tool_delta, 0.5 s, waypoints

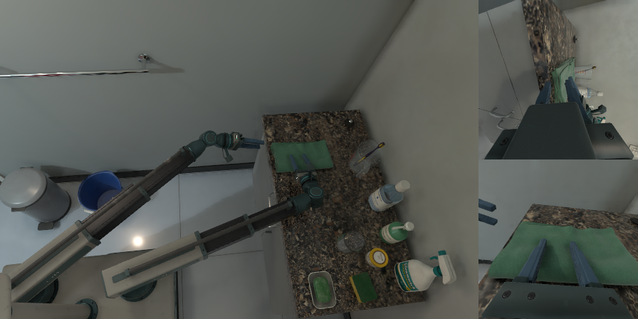R 350 1178 601, -11 39 92, 99 0 12, 48. L 176 1163 649, 94 33 11, 32 -94 4, 29. Camera 2075, 7 90 44, 100 -7 0

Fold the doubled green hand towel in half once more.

R498498501500499500499 L498499499500500500499
